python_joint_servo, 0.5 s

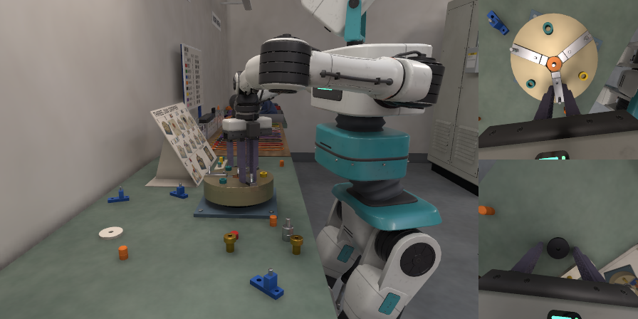R joints 69 89 -85 121 -98 77 -84, 331 -410 837, 0 0 -100, 89 45 0, 78. L joints 97 17 -97 108 -85 84 17, 368 14 918, 0 0 -100, -96 -29 0, 22. Torso joints 351. Base. Camera 509 881 1192, -13 -96 -24, -99 14 -1
right.servo_j([1.208, 1.553, -1.482, 2.104, -1.718, 1.337, -1.472])
right.gripper.move(0.078)
left.servo_j([1.694, 0.292, -1.691, 1.884, -1.484, 1.459, 0.302])
left.gripper.move(0.022)
torso.move(0.351)
base.move(0.000, 0.000, 0.000)

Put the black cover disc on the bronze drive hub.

right.gripper.move(0.048)
left.servo_j([1.694, 0.292, -1.691, 1.884, -1.484, 1.459, 0.305])
left.gripper.move(0.046)
